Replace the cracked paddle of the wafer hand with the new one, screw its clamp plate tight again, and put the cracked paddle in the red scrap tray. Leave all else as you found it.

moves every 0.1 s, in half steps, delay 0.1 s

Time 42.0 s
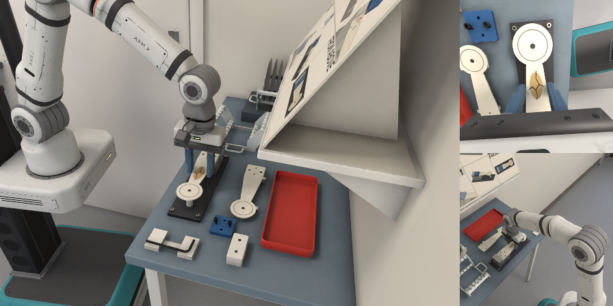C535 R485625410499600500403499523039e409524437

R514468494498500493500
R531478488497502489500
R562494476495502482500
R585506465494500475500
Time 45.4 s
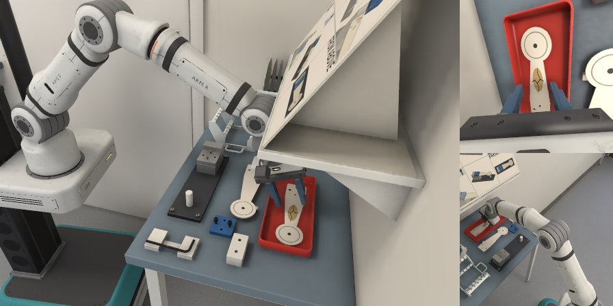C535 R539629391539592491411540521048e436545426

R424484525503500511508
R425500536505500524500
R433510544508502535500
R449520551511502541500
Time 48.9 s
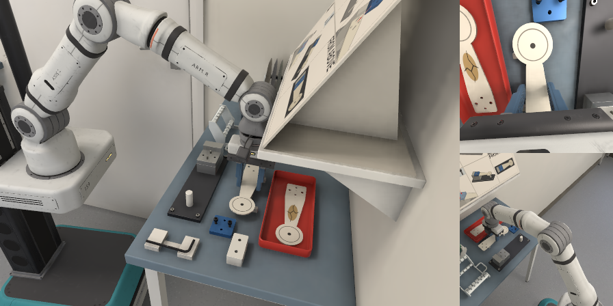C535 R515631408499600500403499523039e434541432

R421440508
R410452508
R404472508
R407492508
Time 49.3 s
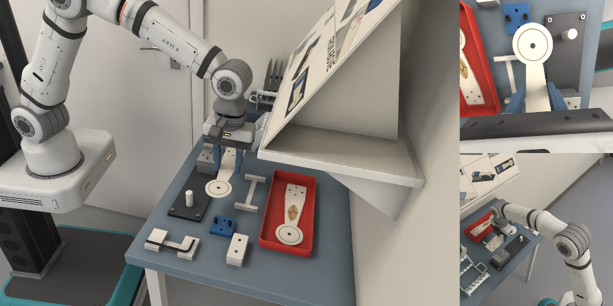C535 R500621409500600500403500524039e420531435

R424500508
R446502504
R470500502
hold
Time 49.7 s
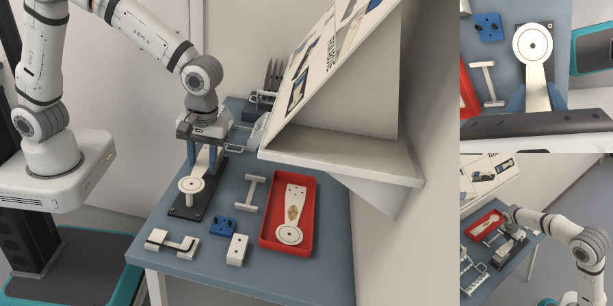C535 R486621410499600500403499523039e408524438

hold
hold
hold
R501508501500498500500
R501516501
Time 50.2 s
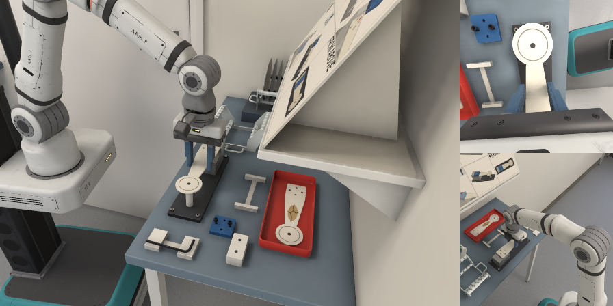C535 R485621410499600500403499523039e407523438

R500520500500498500500
R500516500
R500514500
R500512500
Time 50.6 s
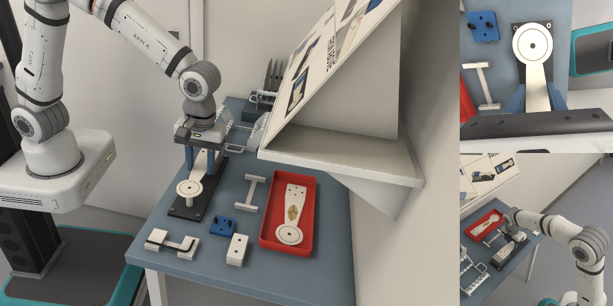C535 R485624410499600500403499522039e408524438

hold
R500502500
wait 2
R500500500500500500511
hold
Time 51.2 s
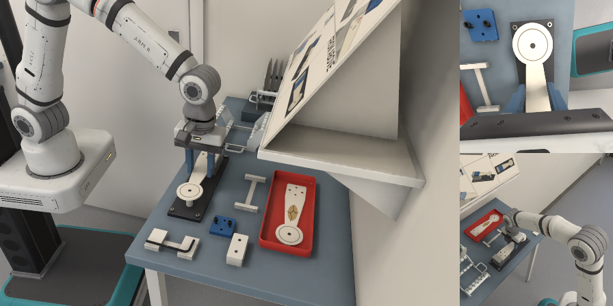C535 R485626410499600500402499522039e409524437

hold
hold
hold
hold
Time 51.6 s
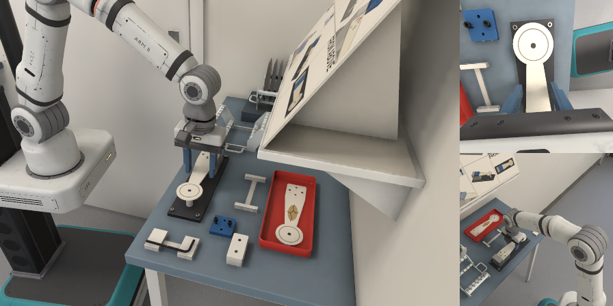C535 R485626410499600500402499522050e409524437

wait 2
R500484500
R501470499500500500514
R508466488
R519474474
R537486452
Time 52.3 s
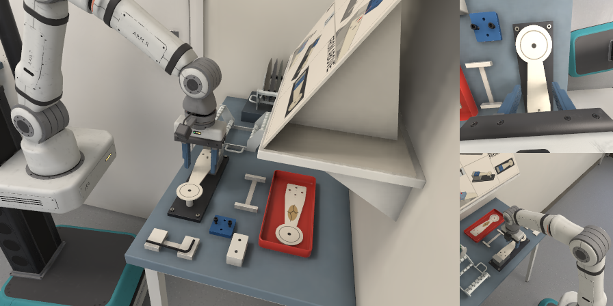C535 R486621410499600500402499522060e408524438

R551498432500500497500
R556516412
R550530401
R537540403
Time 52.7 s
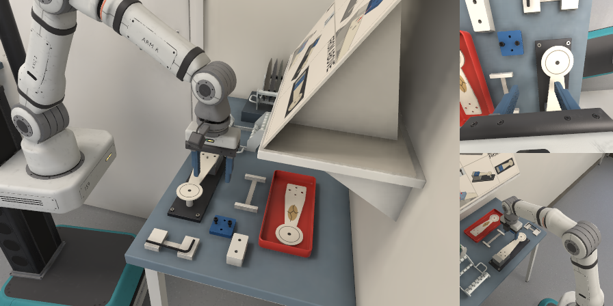C535 R495620397500600501402500522064e416529431

R525544413
R514536436499502499500
R507524457
R504512479
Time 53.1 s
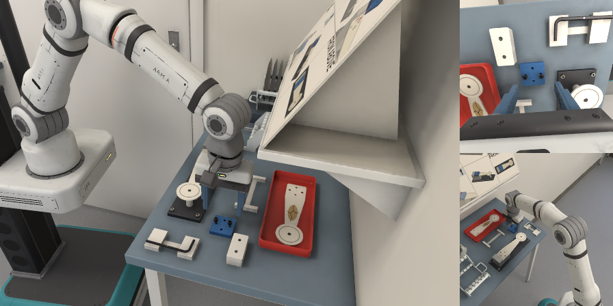C535 R501628380500600501403500523064e425538421

hold
hold
hold
R497512500499500501500
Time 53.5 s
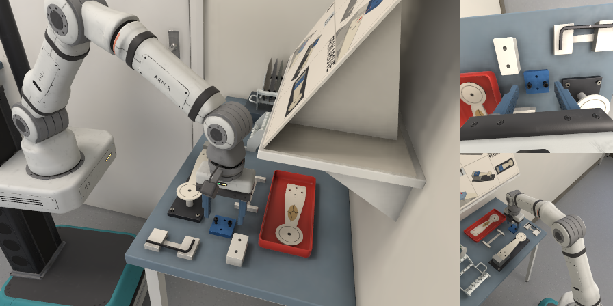C535 R501630377501600500403501523064e426539419

R497526500
R497536500
R499532501
R499518501
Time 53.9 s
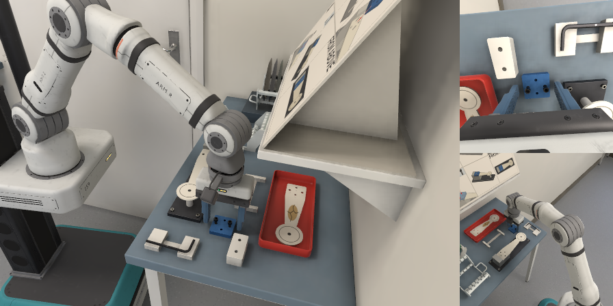C535 R501635377500600500403500523064e427540419

hold
hold
R500500500500498500494
R500500500
hold
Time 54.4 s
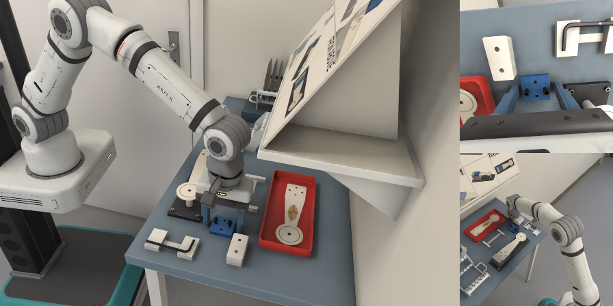C535 R501637377500600500403500523064e427541419

R500498500500502500494
hold
R500500500500500500494
hold
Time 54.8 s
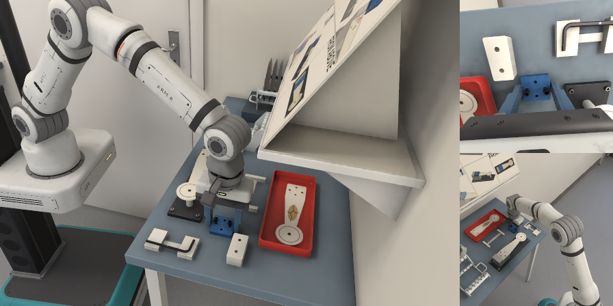C535 R501636377500600500403500523049e427541419

R500500500500500500494
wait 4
R500486500
R499468501
R498450514
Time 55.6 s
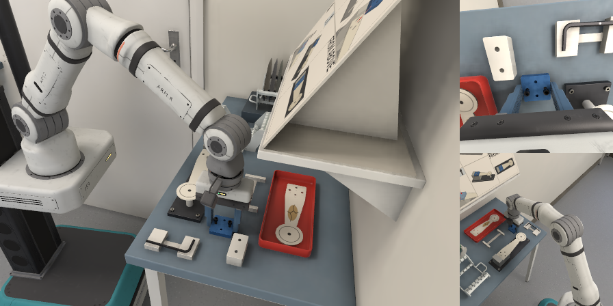C535 R501636377500600500403500523049e427541419

R492442531
R487436560
R481436584
R477448605
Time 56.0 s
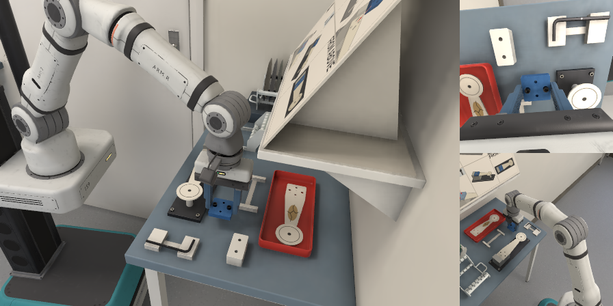C535 R500625383500600500403500523049e422535423

R476464615501500501500
R473482621
R473494621
R475502614
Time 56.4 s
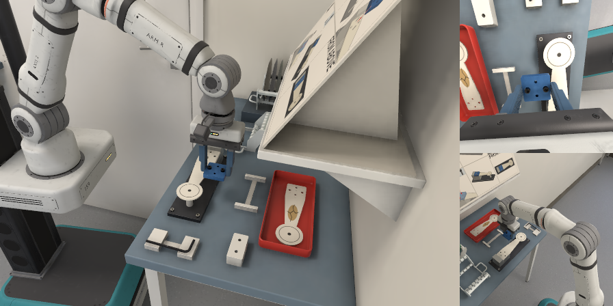C535 R495617405500600500403500523049e414527435

R478502598
R483502573
R490500548
R495500523
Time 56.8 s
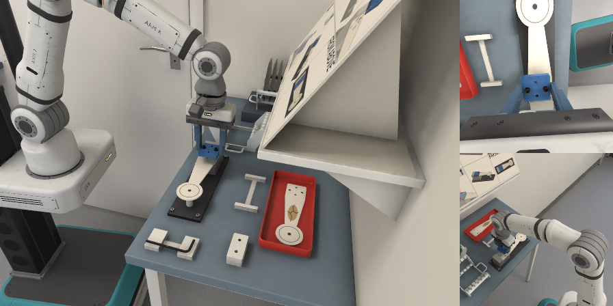C535 R490618425500600500403500523049e407523443

R497500509
hold
hold
hold
R501506501500502500500
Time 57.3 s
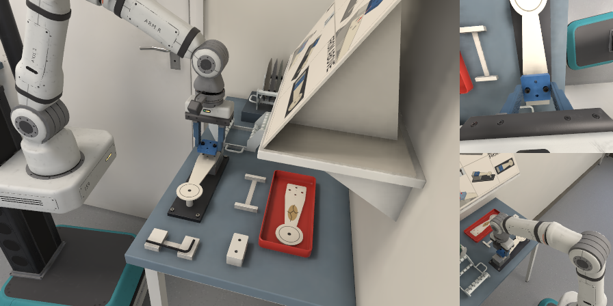C535 R489618428500600500403500523049e407523444

R501512501
R501516501500502500500
R500514500
R500512500
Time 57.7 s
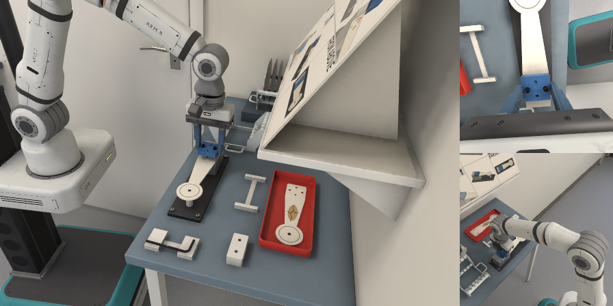C535 R490621429500600500403500524049e408523444

R500510500
R500510500
R500510500
R500510500
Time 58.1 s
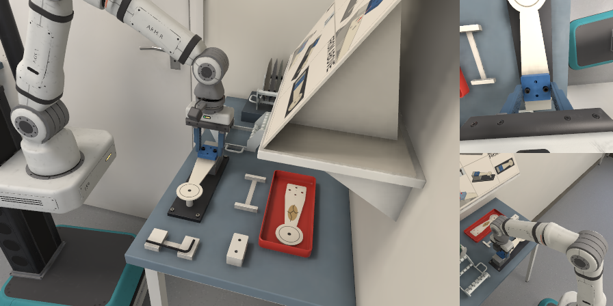C535 R489623428500600500403500524049e408524444

hold
hold
R500502500500500500510
R500502500500500500509
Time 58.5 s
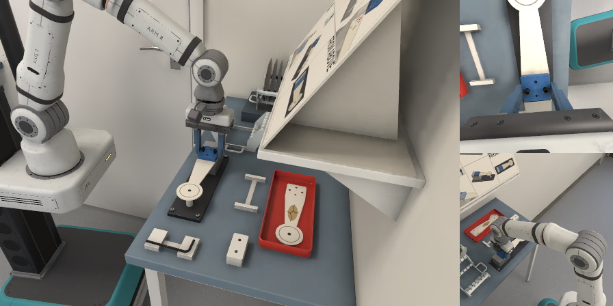C535 R490623428500600500403500524049e409524444

hold
hold
R500496500500494500500
R500494500500480500500
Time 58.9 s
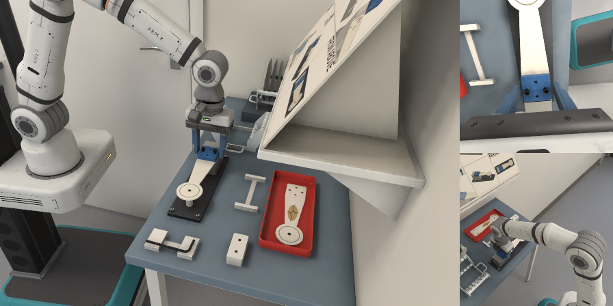C535 R490624428500600500403500524058e409524444

R500490500500458500500
R500486500500434500500
R500480500500412500500
R500478500500396500500
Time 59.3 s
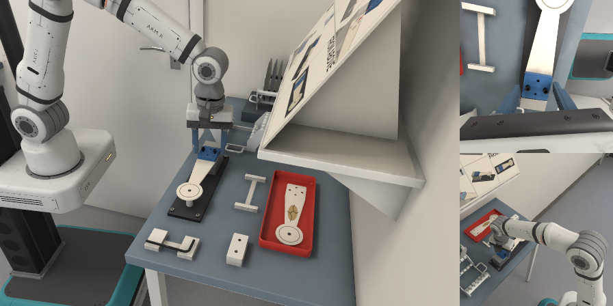C535 R490622428500600500400500498058e408523444

R499478501501388501460
R494484500501384501500
R489490500500384500500
R482496502501384499500
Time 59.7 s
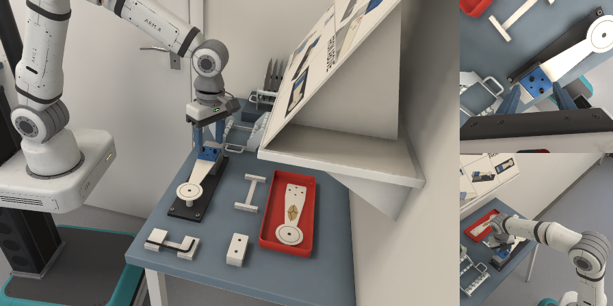C535 R489618429500600500436500423054e407523444

R483500503500386500500
R487504505501386501500
R492508503501384501500
R496510502500384500500
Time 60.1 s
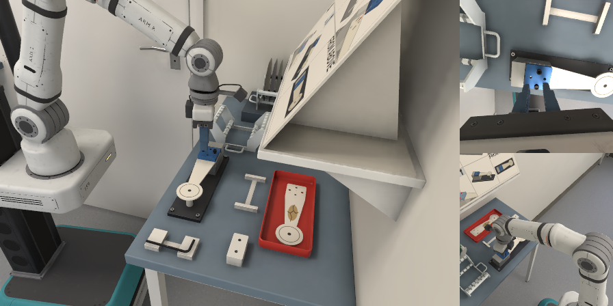C535 R486618429500600500500500400023e404522445

R499512499500390500500
R500512500500398500500
R500510500501416501500
R500506500500440500500
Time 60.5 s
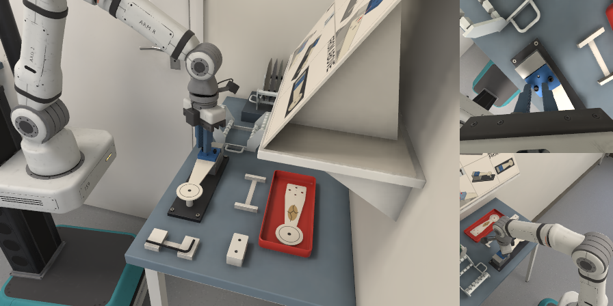C535 R486620429500600500569500428018e404522445

R500502500500466500481
R500502500500484500500
hold
R500500500
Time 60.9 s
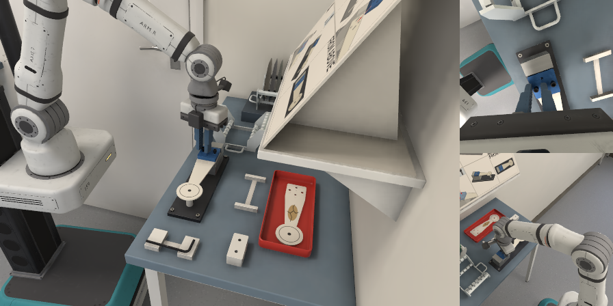C535 R486621429499600500588500452011e405522445

hold
hold
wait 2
R500500500500548500500
R500500500499596499500
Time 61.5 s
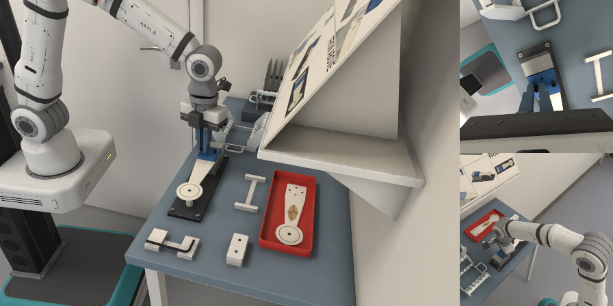C535 R486621429499600500587501451008e405522445

R500500500499624499500
R500500500499624499500
R500500500500626500500
R500500500500618500510
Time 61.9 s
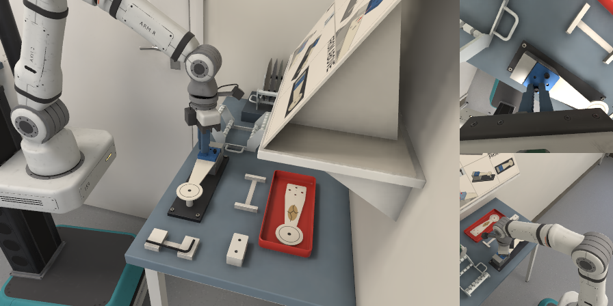C535 R486621429500600500532500405008e405522445

R500498500500578500503
R499498501500532500500
hold
R500500500
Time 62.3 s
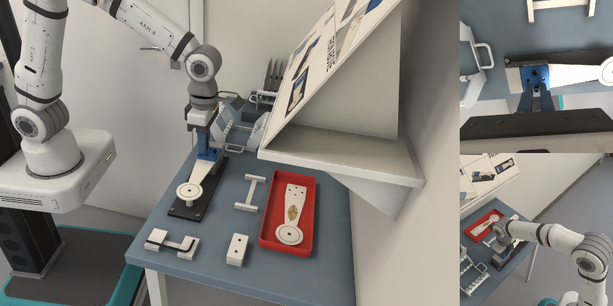C535 R486621429500600500476500403011e405522445

hold
hold
hold
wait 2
R492500503
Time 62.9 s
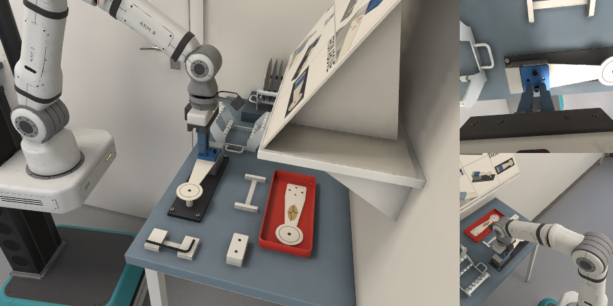C535 R486621429500600500476500403011e405522445

R483500503
R484500499
R496498490
R515500487
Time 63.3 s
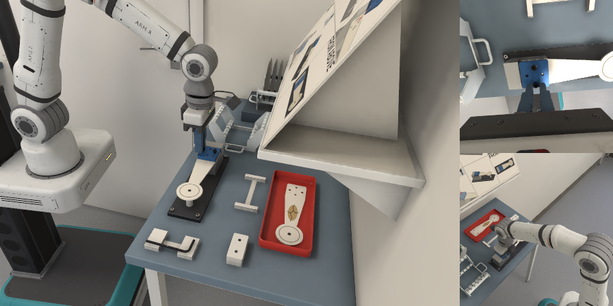C535 R483621429500600500476500403012e403521445

R531500488
R531500496
R516500509
R486498517
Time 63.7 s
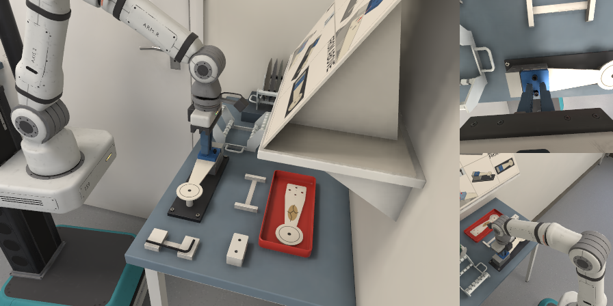C535 R488621429500600500477500403011e406523444

R466498515
R466498507
R484498493
R512500484
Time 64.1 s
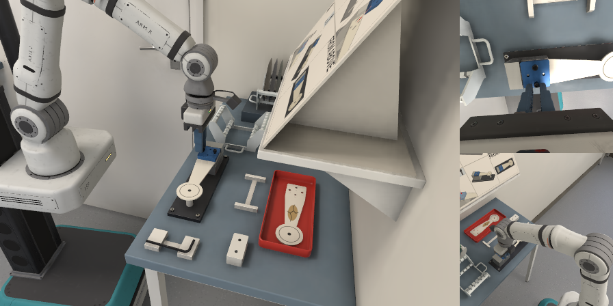C535 R483621430500600499477499403011e403521445

R532500486
R532500495
R517500508
R488500516
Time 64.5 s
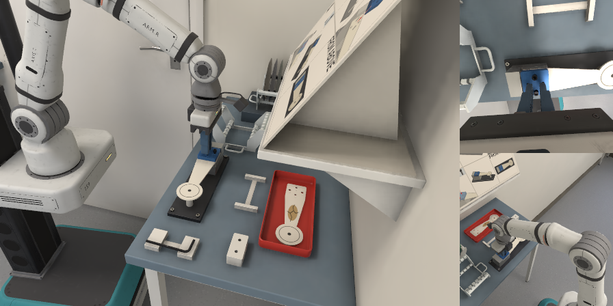C535 R488621428500600500477500403011e406523444

R466500515
R466500507
R484498493
R512500484
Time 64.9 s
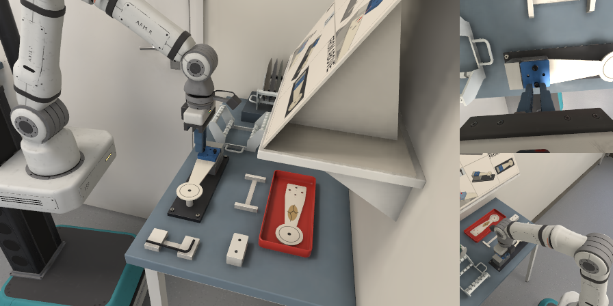C535 R483621430500600499477499403011e403521445

R532500486
R531500496
R517500508
R488498516
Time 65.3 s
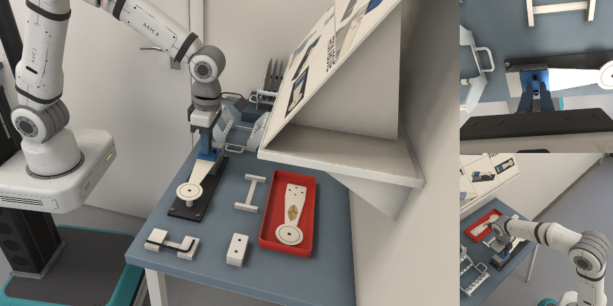C535 R488621429500600500477500403011e406523444

R468500516
R468498505
R483498492
R512500484
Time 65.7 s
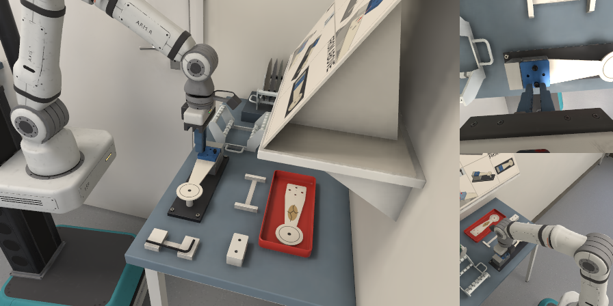C535 R483621430500600499477499403011e403521445

R532502486
R532502495
R516500509
R486498517
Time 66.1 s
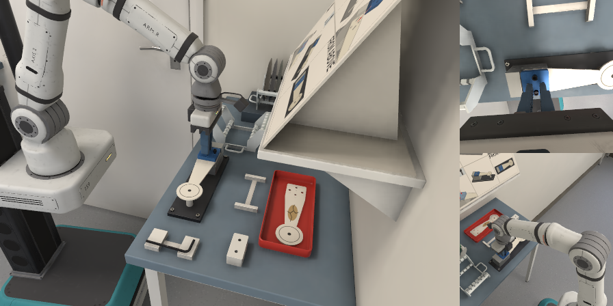C535 R488621428500600500477500403011e406523444

R466498515
R468498505
R484500493
R512500484
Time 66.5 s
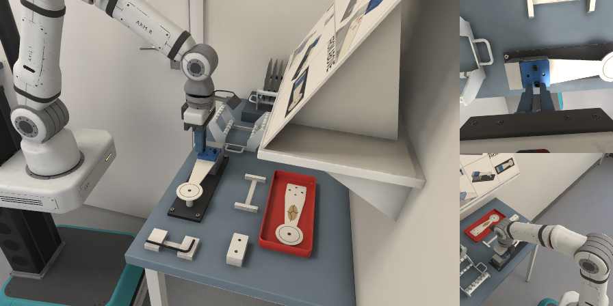C535 R484621430500600499477499403012e403521445

R531500485
R532500495
R516500509
R488500516
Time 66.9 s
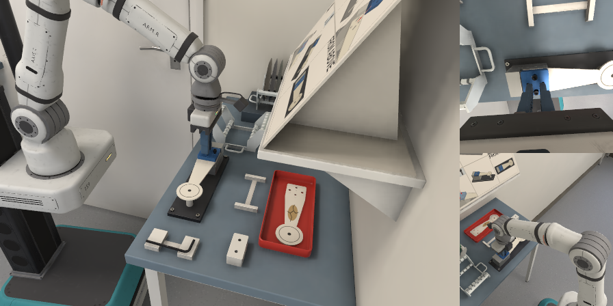C535 R488621428500600500476500403011e406523444

R466500515
R468498505
R484498493
R512500484
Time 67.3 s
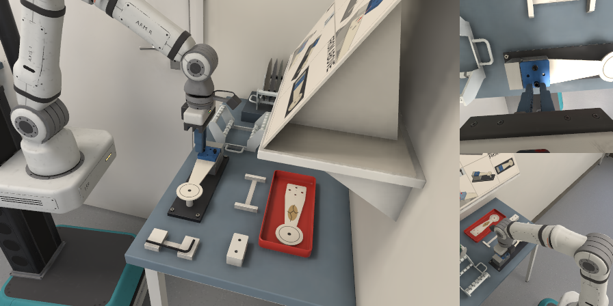C535 R483621430500600499477499403011e403521445

R532502486
R531500496
R520502508
R496500516
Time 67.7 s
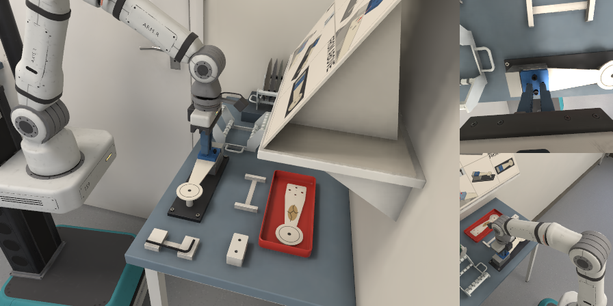C535 R488621428499600500476500403011e406523444

R485500513
R485500510
hold
R497500509
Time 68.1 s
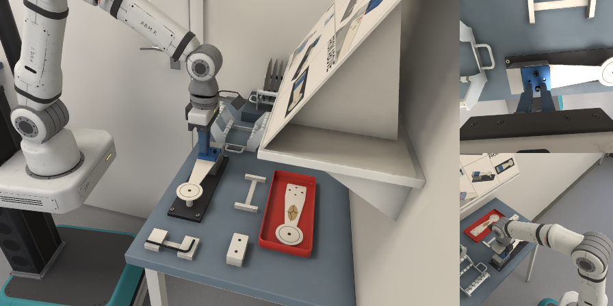C535 R486621429500600499477499403013e405522445

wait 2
R490500510
R482500510
R482500502
R490500490
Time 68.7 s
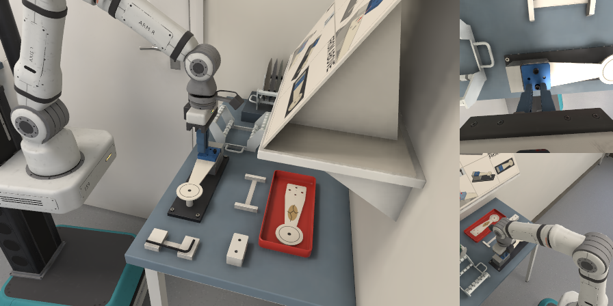C535 R485621430500600499477499403013e403521445

R512500484
R531500485
R532500495
R516500509
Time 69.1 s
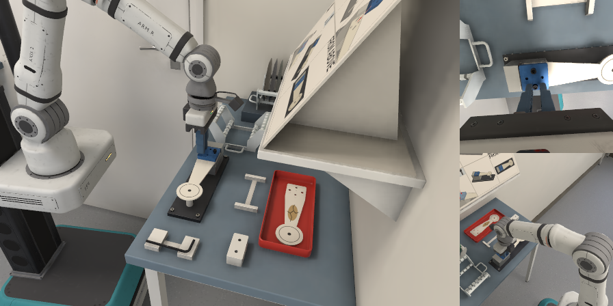C535 R486621429500600501477500403012e405522444

R489500517
R469500515
R468498505
R481498493
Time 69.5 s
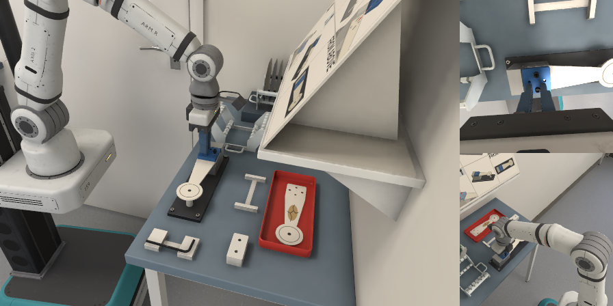C535 R486621430500600499477499403013e404522445

R511498486
R532502486
R531502496
R517502508
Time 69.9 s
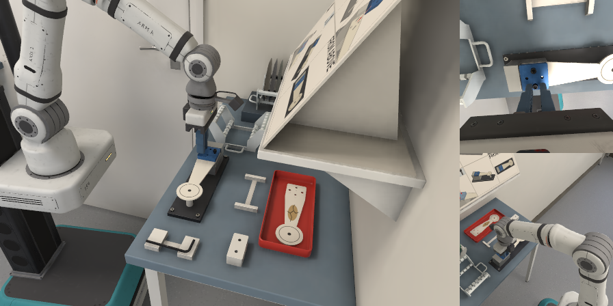C535 R486621429500600500477500403012e405522444

R489498517
R468498516
R468498505
R481500493
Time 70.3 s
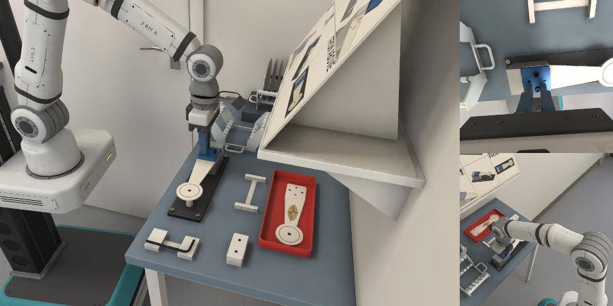C535 R486621430500600499477499403013e404522445

R500500486
R512500490
R515500495
R511500500
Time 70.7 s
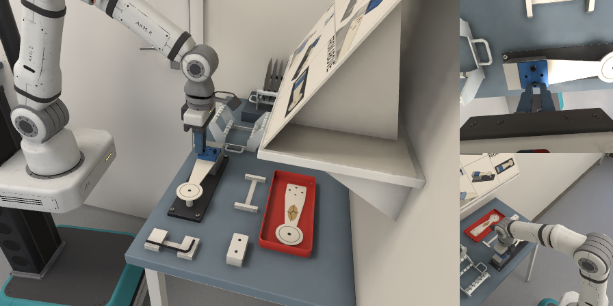C535 R484621429500600500477500403012e404522445

R506500503
hold
hold
hold
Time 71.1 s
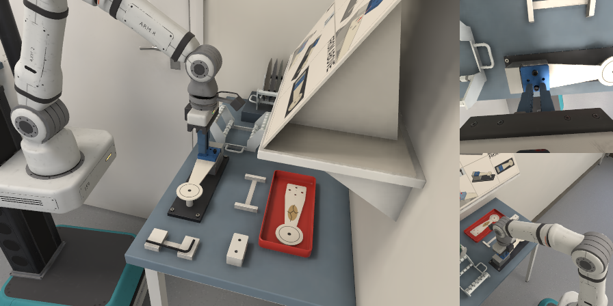C535 R486621429500600500477500403011e405522445

R499498501500500500488
hold
hold
hold
R500500500500502500500
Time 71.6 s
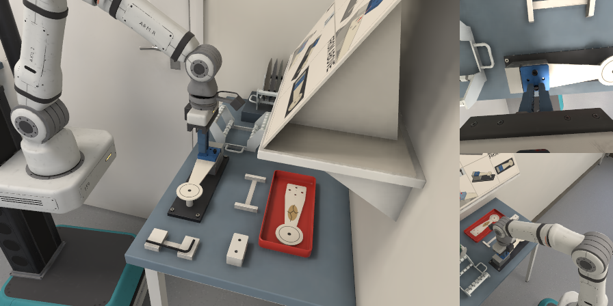C535 R486621429500600500477500403008e405522445

R500500500500510500500
R500500500500518500500
R500500500500524500500
R500500500500492500500
